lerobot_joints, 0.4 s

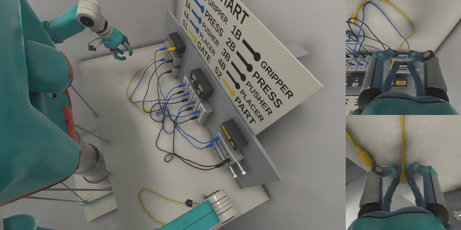R joints 12 23 -5 75 19 -78 -10, 433 -420 15, 14 -9 -99, 97 23 12, 32, tips 0 -23 123, 22 0 123, 0 23 123, -23 0 123. L joints -5 25 -16 137 14 -100 -17, 334 280 201, 43 0 -90, -64 71 -31, 30, tips 0 22 123, 22 0 123, 0 -22 123, -22 0 123. Torso joints 682. Base. Camera 237 -331 764, 26 40 -88, 91 -40 9
{"right_j1.pos": 11.9, "right_j2.pos": 23.3, "right_j3.pos": -5.4, "right_j4.pos": 74.9, "right_j5.pos": 18.5, "right_j6.pos": -77.6, "right_j7.pos": -9.7, "right_grip.pos": 26, "right_thumb_x.pos": 0.0, "right_thumb_y.pos": -22.6, "right_thumb_z.pos": 122.9, "right_index_x.pos": 22.5, "right_index_y.pos": 0.0, "right_index_z.pos": 123.0, "right_middle_x.pos": 0.0, "right_middle_y.pos": 23.1, "right_middle_z.pos": 123.4, "right_ring_x.pos": -22.7, "right_ring_y.pos": 0.0, "right_ring_z.pos": 123.4, "left_j1.pos": -5.3, "left_j2.pos": 25.2, "left_j3.pos": -15.5, "left_j4.pos": 137.4, "left_j5.pos": 13.6, "left_j6.pos": -99.8, "left_j7.pos": -17.1, "left_grip.pos": 24, "left_thumb_x.pos": 0.0, "left_thumb_y.pos": 22.0, "left_thumb_z.pos": 123.2, "left_index_x.pos": 21.9, "left_index_y.pos": 0.0, "left_index_z.pos": 123.0, "left_middle_x.pos": 0.0, "left_middle_y.pos": -21.8, "left_middle_z.pos": 123.3, "left_ring_x.pos": -21.7, "left_ring_y.pos": 0.0, "left_ring_z.pos": 123.1, "t1.pos": 681.9, "forward.pos": 0.0, "left.pos": 0.0, "turn_left.pos": 0.0}

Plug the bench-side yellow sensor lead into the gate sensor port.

{"right_j1.pos": 12.0, "right_j2.pos": 23.2, "right_j3.pos": -5.4, "right_j4.pos": 74.4, "right_j5.pos": 18.6, "right_j6.pos": -77.2, "right_j7.pos": -9.8, "right_grip.pos": 18, "right_thumb_x.pos": 0.0, "right_thumb_y.pos": -18.4, "right_thumb_z.pos": 123.8, "right_index_x.pos": 18.3, "right_index_y.pos": 0.0, "right_index_z.pos": 123.9, "right_middle_x.pos": 0.0, "right_middle_y.pos": 17.1, "right_middle_z.pos": 123.4, "right_ring_x.pos": -16.7, "right_ring_y.pos": 0.0, "right_ring_z.pos": 123.4, "left_j1.pos": -5.2, "left_j2.pos": 25.2, "left_j3.pos": -15.6, "left_j4.pos": 137.4, "left_j5.pos": 13.6, "left_j6.pos": -99.8, "left_j7.pos": -17.1, "left_grip.pos": 24, "left_thumb_x.pos": 0.0, "left_thumb_y.pos": 22.5, "left_thumb_z.pos": 123.5, "left_index_x.pos": 22.0, "left_index_y.pos": 0.0, "left_index_z.pos": 123.0, "left_middle_x.pos": 0.0, "left_middle_y.pos": -21.7, "left_middle_z.pos": 123.4, "left_ring_x.pos": -21.9, "left_ring_y.pos": 0.0, "left_ring_z.pos": 122.9, "t1.pos": 681.8, "forward.pos": 0.0, "left.pos": 0.0, "turn_left.pos": 0.0}
